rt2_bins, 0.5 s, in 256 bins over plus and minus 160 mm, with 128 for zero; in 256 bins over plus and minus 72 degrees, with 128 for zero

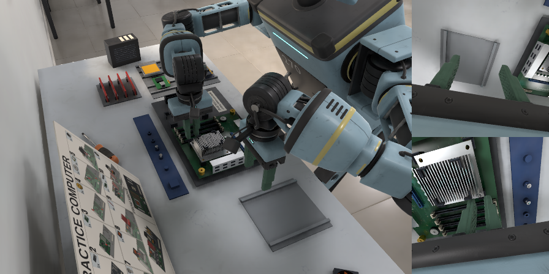R 486 21 78, 0 1 -100, 100 0 0, 14. L 432 293 153, 1 0 -100, 1 -100 0, 67. Base. Camera 739 734 732, -29 -69 -66, -92 40 -2

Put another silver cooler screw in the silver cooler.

0 163 112 144 127 128 128 213 128 128 128 128 128 128 101 128 128 128
